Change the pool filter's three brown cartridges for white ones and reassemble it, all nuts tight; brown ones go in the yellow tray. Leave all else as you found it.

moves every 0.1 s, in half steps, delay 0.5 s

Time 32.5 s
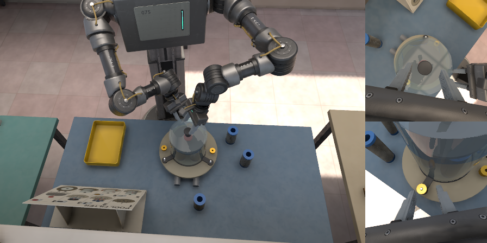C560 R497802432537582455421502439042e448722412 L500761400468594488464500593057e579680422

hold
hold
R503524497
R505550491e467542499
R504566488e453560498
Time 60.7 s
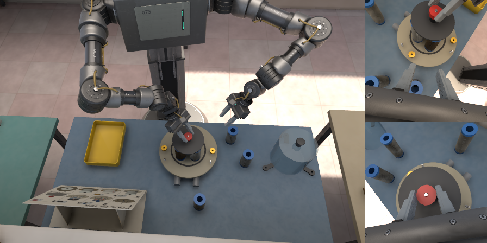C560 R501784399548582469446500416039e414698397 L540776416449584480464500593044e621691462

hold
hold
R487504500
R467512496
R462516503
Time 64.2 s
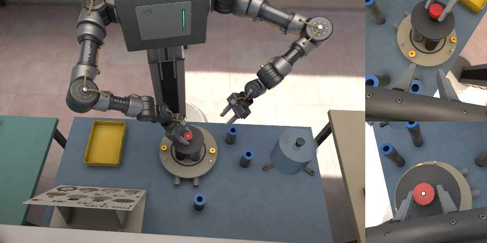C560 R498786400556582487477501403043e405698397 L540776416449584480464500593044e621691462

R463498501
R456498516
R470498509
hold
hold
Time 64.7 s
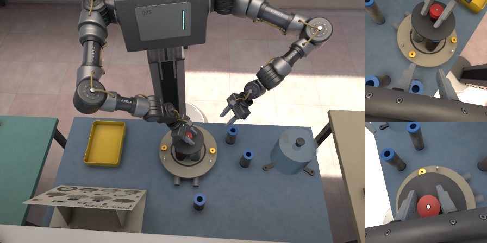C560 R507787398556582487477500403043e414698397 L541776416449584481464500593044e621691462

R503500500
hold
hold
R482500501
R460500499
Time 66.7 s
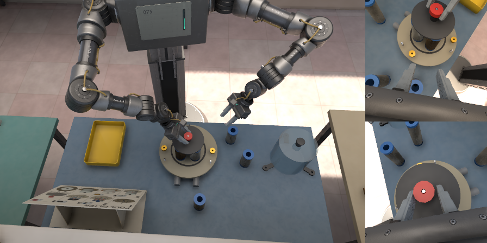C560 R496786400556582487477500403043e403697397 L540776416449584480464500593044e621691462

R418496503
R417498523
R459498526
R527502517
R581504496
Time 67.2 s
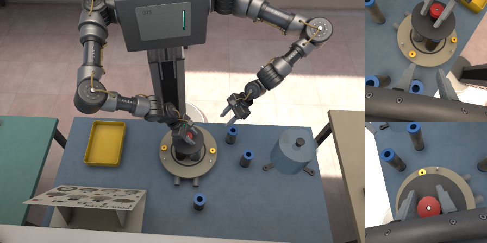C560 R507786398555582487477500403043e412698396 L541776416449584480464500593044e621691462

R580502477
R541502474
R471500485
R418498503
R417500520e430492500
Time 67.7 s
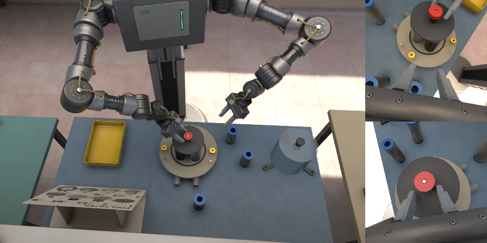C560 R497786402556582487477500403043e405697397 L539776416450584480464500593044e621690462

R457500524
R527500514
R579500497
R580498477
R539500475
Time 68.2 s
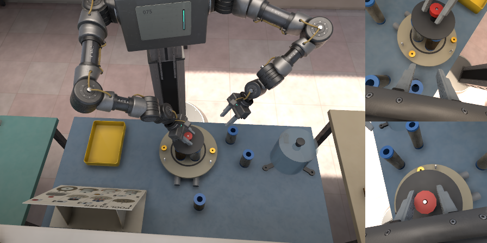C560 R501786399556582487478500403044e408698397 L541776416449584480464500593044e621690462

R490500487
R458498507
R456490516
R474480510
R495480503
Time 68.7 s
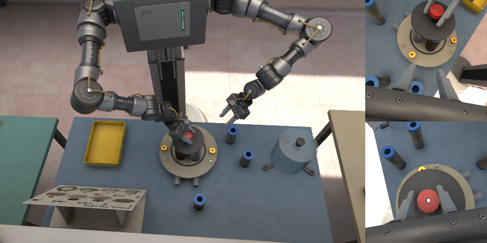C560 R506786399556582486477500403043e413698397 L540776416449584481464500593044e621690462

hold
hold
R497500500500500500460
R496500499500500500460
R498500499500500500460
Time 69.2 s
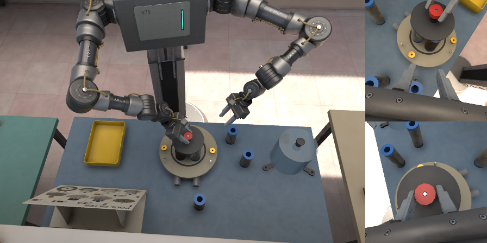C560 R500784400556582487477500403043e408697396 L540776416449584480464500593044e621691462

R500500500500500500490
R500500500500500500490
R500494500500500500490
R498486499
R498484499
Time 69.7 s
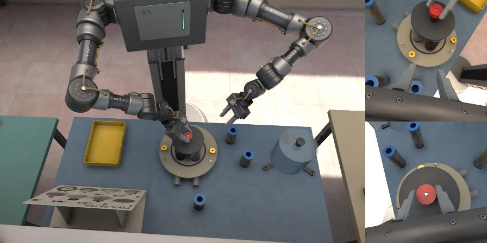C560 R501783400556582487477500403038e408695396 L540776416449584480464500593044e621691462

hold
hold
hold
hold
hold
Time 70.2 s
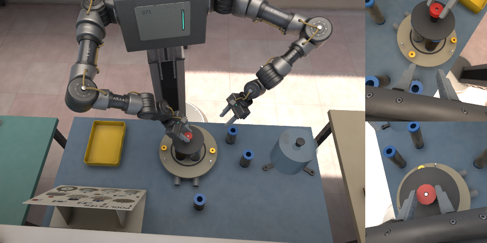C560 R501782400556582487477500403038e407695396 L540776416449584480464500593044e621691462

R500472500500502500500e504474498
R495450503500504500500e497452495
R467444522500506500500
R434464547500510500500
R413484563500512500500
R406508568500512500500
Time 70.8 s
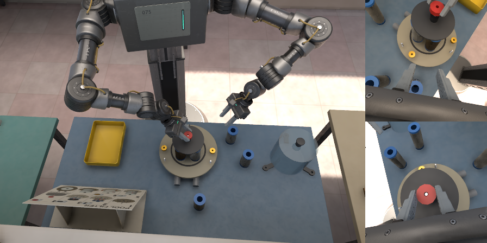C560 R501781400556582487477500403038e407694396 L540776416449584480464500593044e621691462

R415542560502512501500
R433572548502514501500
R460598530500514500500e460606524
R480614515500512500500e469618532
R492622504500512500500e480618538
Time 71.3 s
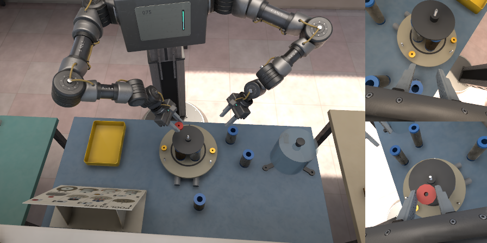C560 R488772408555582482470500405038e399686396 L540776416449584480464500593044e621691462

R496620502500512500500e486610540
R497606500498510499500e495592537
R500588500498506499500
R501566498
R504548498
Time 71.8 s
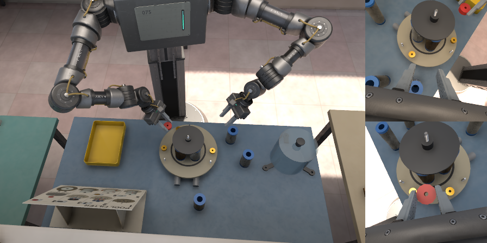C560 R476795417552582477459500409038e387711403 L540776416449584480464500593044e621691462

R501528498
R500514500
hold
R500502500500502500500
hold
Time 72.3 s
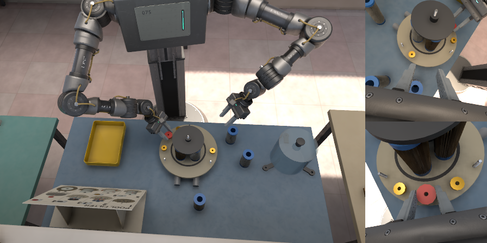C560 R476814417551582474455500411038e386726409 L540776416449584480464500593044e621691462

hold
R500502500500500500514 L478500492
L454500484
L426500471
L409500463e440508418
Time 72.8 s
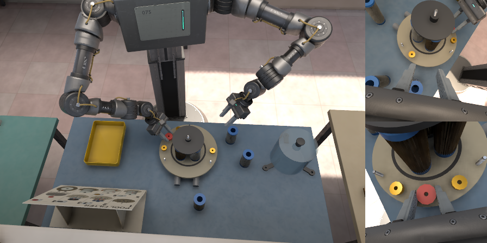C560 R476817417551582473454500411038e387729410 L540776416449584480464500593044e621691462

L399500460e430508412
R498496499 L399500460e421504413
R496476502 L402498459
R490450502500500500516 L405496462
R475434493 L421496470
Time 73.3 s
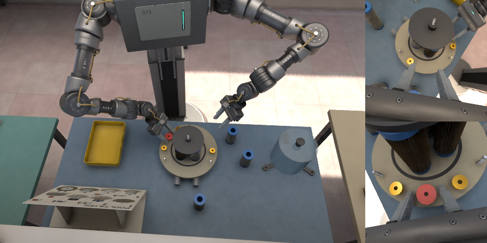C560 R476817417551582473454500411052e387729410 L528776411449584481464500593044e614692451

R459428480 L441498478
R442422463e439416487 L469498488
R430418453
R423418448 L500500500
R423422448
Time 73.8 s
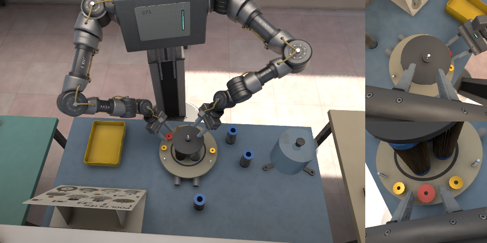C560 R475811417551582473454500411052e385726409 L507776402449584481464500593044e599693435

R436432456
R449448464
R472470480
hold
hold
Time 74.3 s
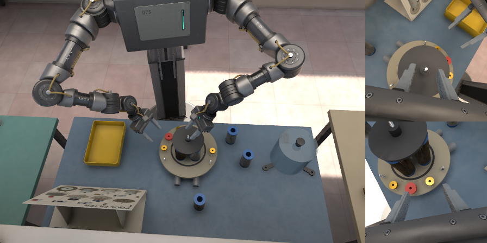C560 R459792407551582473454500411068e370707408 L501776400449584481464500593044e592694430

hold
hold
L496524499
L491550498
L488568498
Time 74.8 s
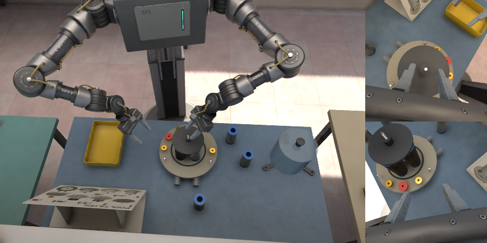C560 R451783401551582474454500411068e359695411 L501776400449584480464500593044e592694430

L491562495
L494540498
L497516500
hold
L500500503500500500491
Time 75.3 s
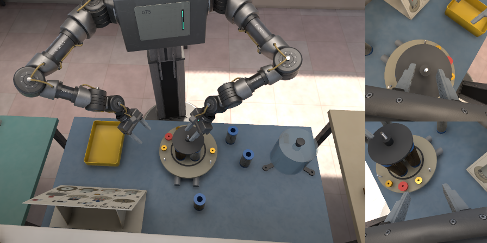C560 R451783401551582473454500411068e359695411 L500782400449584481464500593044e591697430

hold
L500500500
hold
L500498500500500500465
hold
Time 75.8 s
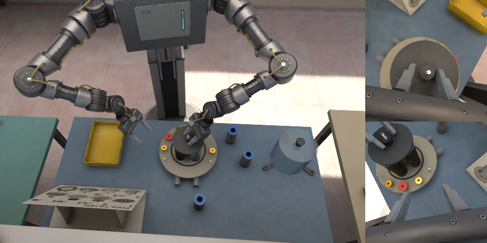C560 R451783401551582473454500411068e359695411 L499788399449584480464500593044e588704430

hold
hold
R503500500500498500500 L501494498
R515500497500492503500 L501472498
R533498494499482507500e545480470 L501442498e509454495
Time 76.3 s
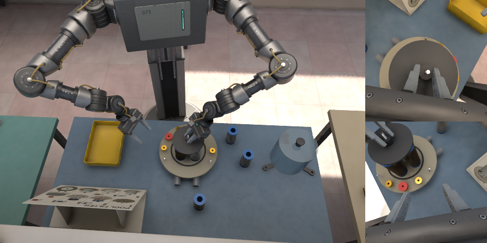C560 R451783401551582473454500411068e359695411 L499788400449584481464500593025e588704430

R553498489498472512500e571472457 L500410500e512428492
R565498486499466514500e587470452 L505392497
R571498483499462514500e592472456 L528404479500498500500
R569498484499462514500e595472461 L552426455500496500500
R568498486499462514500e593474467 L576462435
R570496487497462513500e594474473 L587484424500496500500
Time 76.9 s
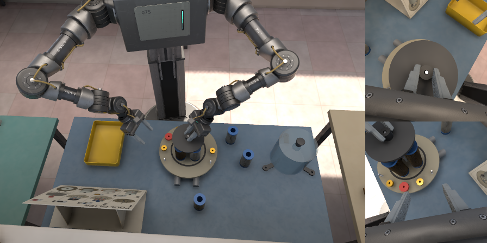C560 R455783400551583477461498408068e363694409 L499781400449584481464500593025e589700429

R569498491497462513500e594476479 L591502419
R567498500499462514500 L591508416500496500500
R566498507499462514500 L587528421500496500500
R563498515499462514500 L581550429
R562500522497462513500 L564576443498496499500
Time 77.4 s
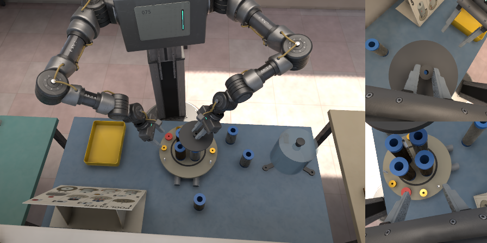C560 R471783396546589491492494400068e385688399 L509764390450584480462500593025e595685431

R563500527497462513500 L549594455498494499500
R562500532499462514500 L538610469
R559500532499462514500 L531614474498496499500
R559502532500462513500 L529614474497496500500
R559502532498462512500 L527616473
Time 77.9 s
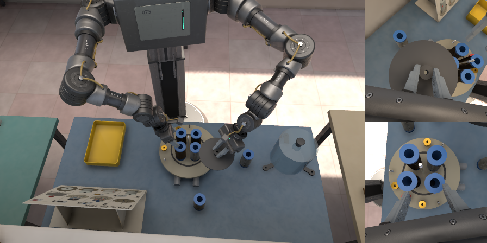C560 R487783398536593504525494403068e409683395 L530771372450584479460499592025e598686434

R551500526498468512500 L526616475500496500500
R538498520498476509500 L524614476
R520498511499488504500 L519600482498496499500
L513582487
L503564493
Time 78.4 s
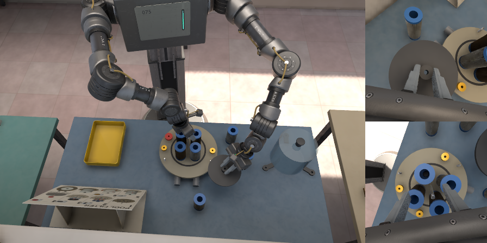C560 R502783405522597512555498417068e433680398 L539797364451584477457500590025e591703431

L498550499
L497530500
L499516502
R502500501
hold
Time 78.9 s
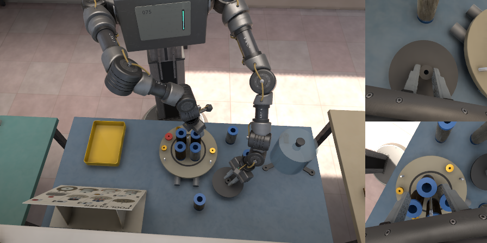C560 R509783408516598514567500425068e446679403 L545823359451584476455500589025e571725429

L500500500
hold
hold
hold
R502520501e497530497 L499500502500500500517
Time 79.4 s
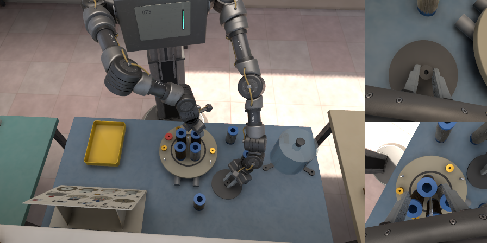C560 R509783408516598514566500425068e446679403 L545827359451584475455500589025e565730430

R503540503e501550498
R505558504e509562502
R503560503e511554506
R502560504e509550508 L500500500
R500548503500500500493e505544507 L502496501
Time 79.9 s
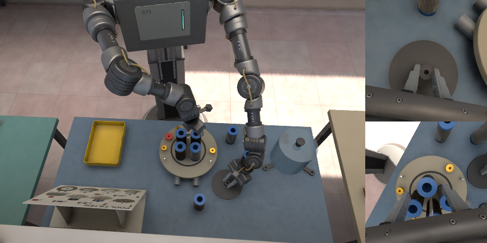C560 R509783408516598514566500425068e446679403 L545827359451584475455500589025e565730430

R502528501e502532504 L504476501
R500512500500500500460 L503452500500498500516
R500502500498500499460 L487434487500492500500
R500498503498500499460 L465434474500484503532
R499498502500500500490 L438438455500474503500
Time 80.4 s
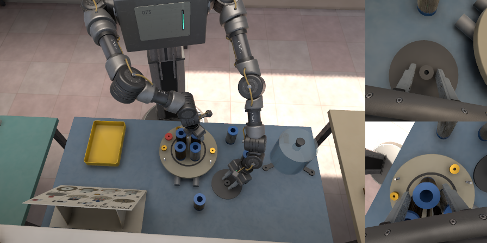C560 R510797409516598514567500425068e448691404 L545827359451584475455500589042e565730430

R498500499500500500490 L420442443499466502500
R498500499500500500490 L412440437499464502500
R500496500 L412440437499464502500
R499476502 L415440436499464502500
R501454506 L415442439497464500500
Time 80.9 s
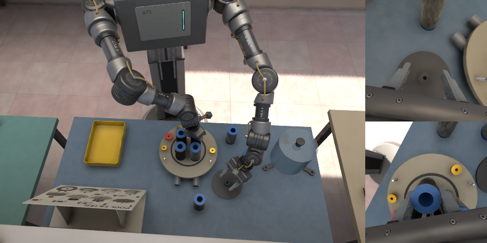C560 R510799409516598514567500425050e448695404 L539814354453583470446500584074e576719428

R497444526500506500500 L429448448497468500500
R494450555500514500500 L445460460499476502500
R491460585500524500500 L471478479499486502500
R482468599502530501500
R456476593502534501500
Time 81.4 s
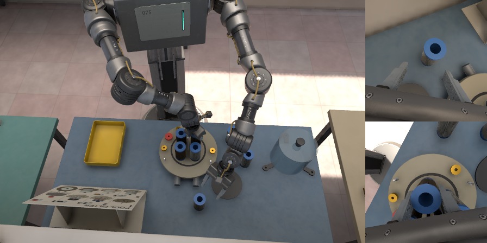C560 R510795409516598513567500425050e447692403 L519800339464582457423500564074e564714422

R428482573502536501500
R401490536500536500500
R387494509501534498500 L496500499
R381498491502532501500e395498477
R381500488502532501500e395494484
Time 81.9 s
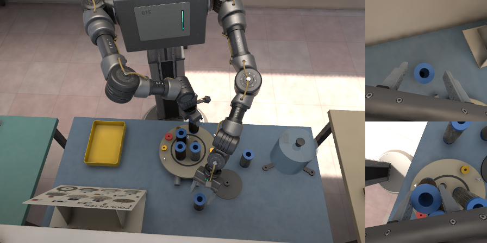C560 R506786428518598510551500414050e442688401 L511794334468582452416500555074e557712419

R382500487502530501500e388496492
R384500488500530500500e382498497
R381500488500530500500e374498503
R379502490500530500500e375500515
R379502490502530501500
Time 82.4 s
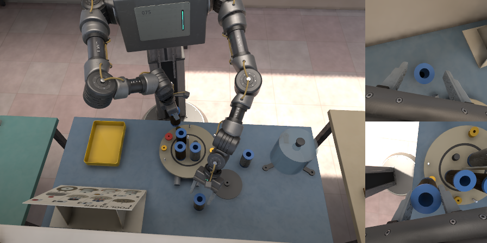C560 R479784431520598505524500403050e420688396 L511794333468582452416500555074e556712419

R380502486500530503500
R388504476499532502500
R388512466500532500500
R394518453500532500500e369498567
R397524440500532500500
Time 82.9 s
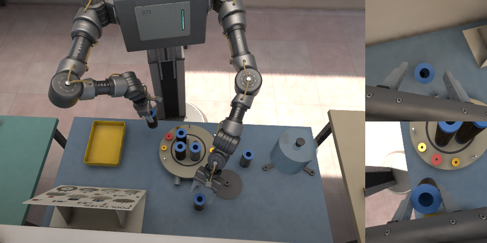C560 R453784428521598500501500400050e396688396 L511794333468582452416500555074e556712419

R406526432499530502500
R413530427499530502500e416522566
R416528422500530500500
R417530428500530500500
R431524436498526499500
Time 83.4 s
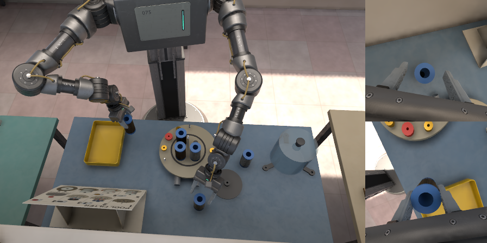C560 R426787420520598495475500403050e362689409 L511794333468582452416500555074e557712419

R448518453499520502500
R472508475
R490502490499504502500
hold
hold
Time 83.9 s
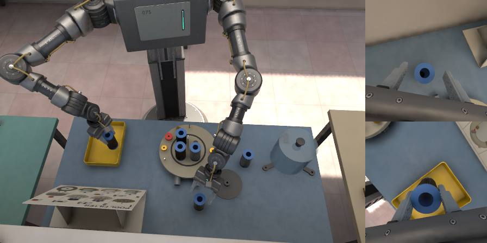C560 R405794403518598490451500413050e343692423 L511794333468582452416500555074e557712419

hold
R499514502 L497520500
R500532500 L497540497
R500546500 L496556499
R501550498 L495558496
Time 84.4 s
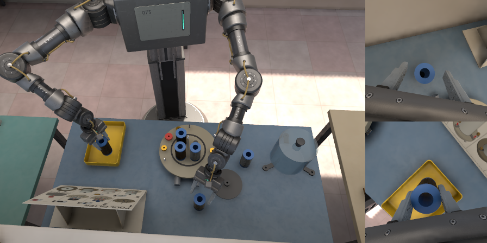C560 R400796398517598488445499416050e341693426 L511794333468582452416500555074e557712419

R501546498 L497556497
R500536500 L498546496500500500487
R500522500 L498526499
R502510501 L498510499
R502502501 L503502500498498499500
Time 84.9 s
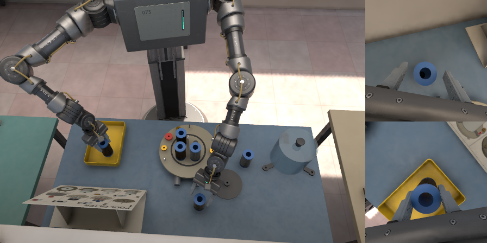C560 R400804398517598489445500416050e343697425 L511803333468582452416499555074e549718420

R502500501
hold
L500498500500500500460
L500498500500500500460
L500498500500500500490
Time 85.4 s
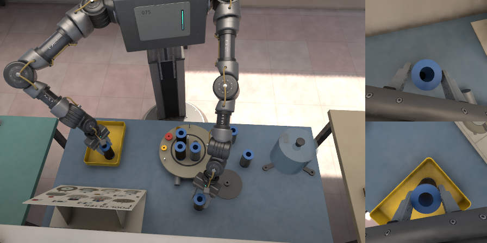C560 R400809397517598488445500416050e344701424 L510810332468582452416500555061e538723422

L500500500500500500490
L502498501500500500490
L508480509
L519456518500502500500
L538432533500506500500e644464506
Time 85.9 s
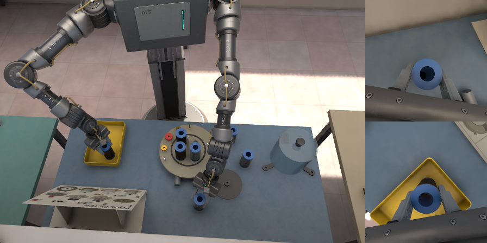C560 R400809397517598488445500416050e344701424 L510810332469582452416500554051e539723422

L554420551502508501500
L563412562502508501500
R500500500500500500500 L564412567502508501500
L560420569500508500500
L556424576500510500500
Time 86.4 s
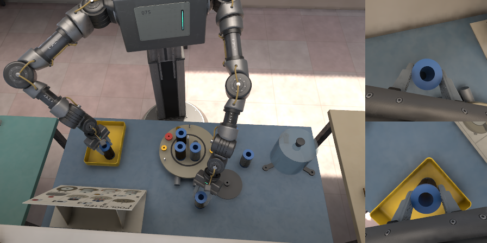C560 R400809397518598488445500416050e344701424 L513803336469582452417500555051e556718421

L547438592502510501500
L537450604502510501500
L523472618502508501500
L509486623502508501500
L499496628502508501500
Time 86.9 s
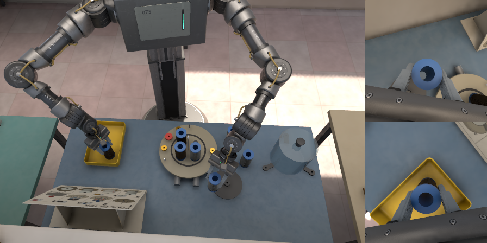C560 R400809397518598489446500416050e344701424 L527785350466582454420501560051e583709428

L495500627502510501500
L488506626503510500500
L478510623503510500500e530506540
L451522602500510500500e503520513
L425536573500510500500
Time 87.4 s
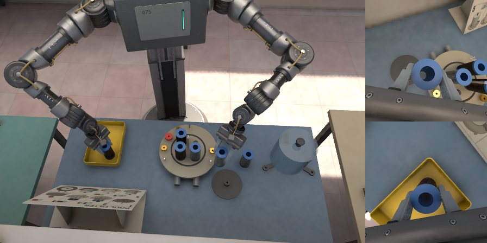C560 R400809397517598488445500416050e344701424 L533776376463582456424500565051e605704443

R500500500 L403548540502508501500
L397552512502508501500
L415548501
L440542501500504500500
L472526503
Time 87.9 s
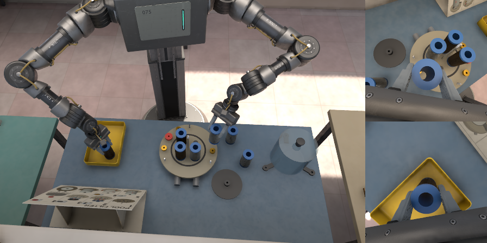C560 R400809398517598488445500416050e344701424 L525779405459582459430501571051e611708452

hold
hold
hold
hold
R500500500500500500516 L500506500
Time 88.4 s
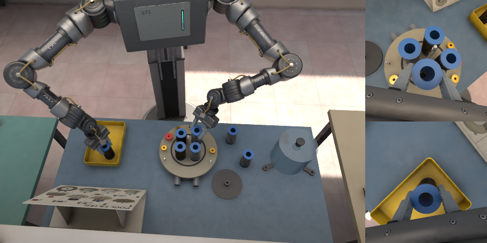C560 R400809397518598489446500416050e344701424 L507790406457582462433500574051e600719444

L502512501
L503518503
L504518501
L502520501
R499496502 L500522500
R499472502e496478499
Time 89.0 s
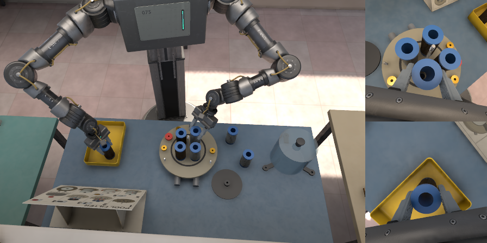C560 R400809397517598489445500416050e344701424 L507791406457582462433500574051e599720444

R499444502500498500500 L500506500
R499420502500490500505
R499414504500480500500
R500420503500468500500
R504434501500460500497
